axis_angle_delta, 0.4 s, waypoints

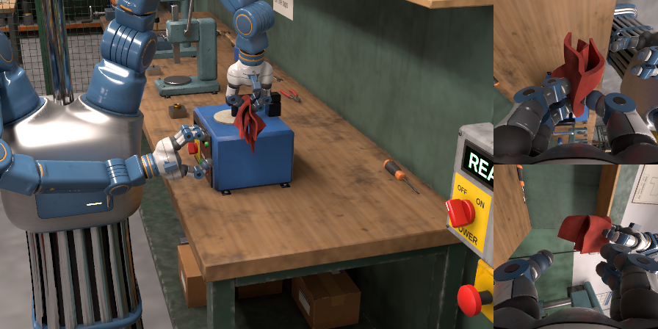R 233 311 1074, 1 97 23, 0 -23 97, 57, tips 0 -40 116, 15 40 117, -15 40 117. L 235 430 1187, -27 1 -96, -5 -100 0, 7, tips 0 15 113, 16 -14 115, -15 -13 115. Camera 1710 8 1682, -88 25 -40, 27 96 0

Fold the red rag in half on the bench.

right position: -1.3 2.9 0.6; rotation: 1.00 -0.01 0.04 20.6; gripper: 5.9; thumb: 0.0 -0.2 0.0; index: 0.0 0.0 0.0; middle: 0.0 0.1 0.0
left position: 0.2 -0.1 0.2; rotation: -0.18 0.87 0.46 0.2; gripper: 0.0; thumb: 0.0 -0.4 -0.2; index: 0.0 0.1 -0.1; middle: 0.0 0.3 -0.2
